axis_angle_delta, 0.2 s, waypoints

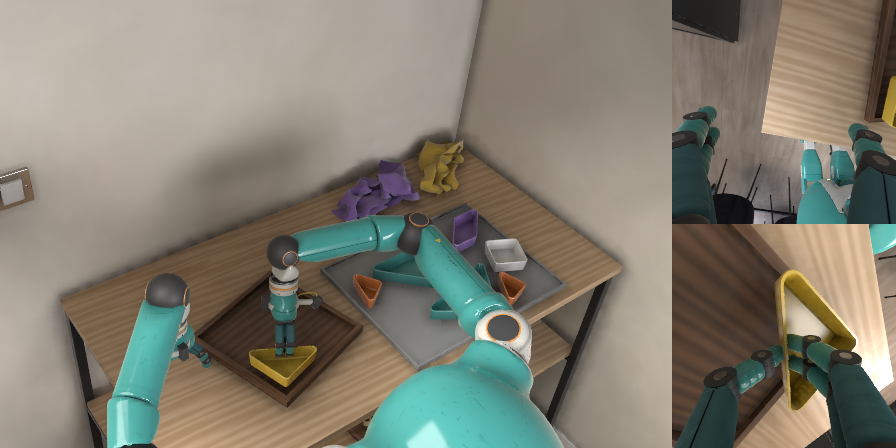R 479 -14 71, -23 18 -96, -77 57 29, 0, tips 0 -7 144, 12 7 146, -12 7 146. L 468 274 210, 0 0 -100, 0 -100 0, 126, tips 0 75 145, 12 -74 147, -12 -74 147. Base. Camera -380 828 1469, 50 -57 -65, -71 -70 7

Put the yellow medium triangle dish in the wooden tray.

right position: 0.0 0.0 -0.4; rotation: -0.31 0.94 0.17 0.3; thumb: 0.0 2.5 -1.5; index: 0.0 -2.1 -1.2; middle: 0.0 -2.1 -1.1
left position: 0.0 0.0 0.0
base: 0.0 0.0 0.0
